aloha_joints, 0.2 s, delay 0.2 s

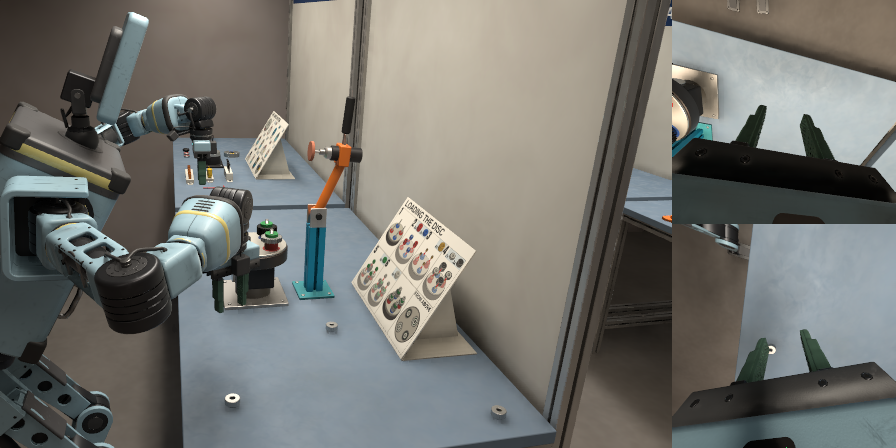R joints 114 76 -74 130 -83 99 -56, 375 -338 167, 0 1 -100, 93 36 1, 45. L joints 132 63 -83 112 -76 106 -137, 445 327 254, 1 -1 -100, 13 99 -1, 48. Torso joints 391. Base. Camera 119 -1413 719, 39 86 -32, 92 -39 6
[2.309, 1.108, -1.440, 1.950, -1.328, 1.845, -2.386, 0.44, 1.982, 1.331, -1.298, 2.274, -1.453, 1.724, -0.985, 0.41, 0.391, 0.000, 0.000, 0.000]

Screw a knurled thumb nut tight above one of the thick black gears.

[2.309, 1.108, -1.440, 1.950, -1.328, 1.846, -2.386, 0.44, 1.876, 1.569, -1.317, 2.238, -1.524, 1.624, -1.546, 0.41, 0.391, 0.000, 0.000, 0.000]
